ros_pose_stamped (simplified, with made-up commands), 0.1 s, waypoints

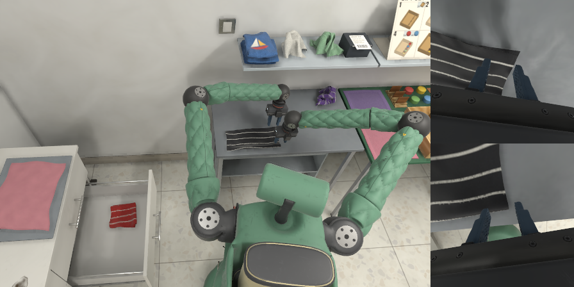R 685 -88 779, 14 10 -99, 23 -97 -6, 43. L 805 -50 779, -17 4 -98, 20 -98 -7, 40. Base. Camera -408 205 2120, 61 3 -79, 10 -99 3
right_pose: {position: {x: 0.6854, y: -0.0878, z: 0.7790}, orientation: {x: -0.990, y: -0.115, z: -0.074, w: 0.041}}
right_gripper: {position: 0.0428}
left_pose: {position: {x: 0.8046, y: -0.0500, z: 0.7793}, orientation: {x: -0.991, y: -0.102, z: 0.085, w: 0.027}}
left_gripper: {position: 0.0401}
base: {forward: 0.0000, left: 0.0000, turn_left: 0.000}

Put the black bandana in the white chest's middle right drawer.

right_pose: {position: {x: 0.6838, y: -0.0871, z: 0.7758}, orientation: {x: -0.991, y: -0.098, z: -0.074, w: 0.044}}
right_gripper: {position: 0.0397}
left_pose: {position: {x: 0.8078, y: -0.0618, z: 0.7773}, orientation: {x: -0.991, y: -0.102, z: 0.083, w: 0.028}}
